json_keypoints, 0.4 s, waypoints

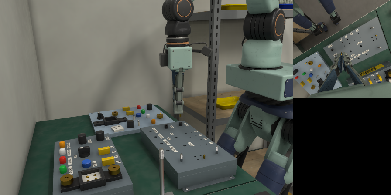R 398 69 113, -1 0 -100, 25 97 -1, 3. Base. Camera 713 704 348, -31 -91 -28, -94 33 -3
{"arm": {"points": [398.9, 69.6, 232.5, 395.0, 57.7, 112.6, 400.9, 80.3, 112.4]}, "base": [0.0, 0.0, 0.000]}

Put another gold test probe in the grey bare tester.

{"arm": {"points": [408.8, 169.5, 223.1, 402.1, 162.8, 103.1, 416.1, 177.1, 103.2]}, "base": [0.3, -0.1, 0.000]}
